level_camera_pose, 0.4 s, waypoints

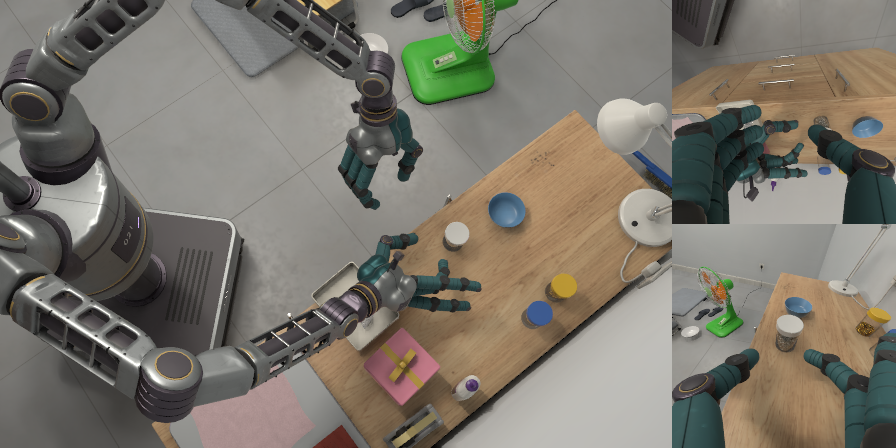R 214 1700 472, 67 47 57, 70 -14 -70, 77, tips 0 -58 232, 37 158 212, 0 47 234, -37 162 208. L 97 1560 621, 10 94 -33, 87 8 49, 78, tips 0 57 232, 37 -50 234, 0 -50 234, -37 -50 234. Camera 1796, -1 95 31, 100 2 0
R553925368567547557570486430077t500500500i500500500m500500500r500500500 L524890405510594467587508549078t500500500i500500500m500500500r500500500

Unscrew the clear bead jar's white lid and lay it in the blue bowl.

R557927369568546557569486429078t500503500i500506494m500504501r500502498 L532897394503599488594501534076t500497500i500499500m500499500r500499500
